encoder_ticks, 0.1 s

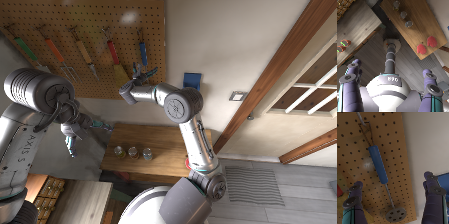R joints 140 14 21 82 58 73 34, 495 -307 1551, 61 -79 -4, -79 -60 -15, 83, tips 0 -50 96, 8 49 97, -8 49 97. L joints 142 0 84 53 137 115 -29, 277 -1 1593, 0 0 -100, 0 -100 0, 83, tips 0 50 96, 8 -49 97, -8 -49 97. Torso joints 684. Camera 37 -48 1914, 45 -39 -80, -65 -76 0
3645,2207,2287,2983,2710,2881,2434,83,0,-50,96,8,49,97,-8,49,97,3665,2050,3007,2651,3612,3360,1723,83,0,50,96,8,-49,97,-8,-49,97,684

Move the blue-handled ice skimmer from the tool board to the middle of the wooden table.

3630,2199,2293,3011,2640,2851,2400,83,0,-50,96,8,49,97,-8,49,97,3665,2051,3007,2653,3613,3359,1724,83,0,50,96,8,-49,97,-8,-49,97,684
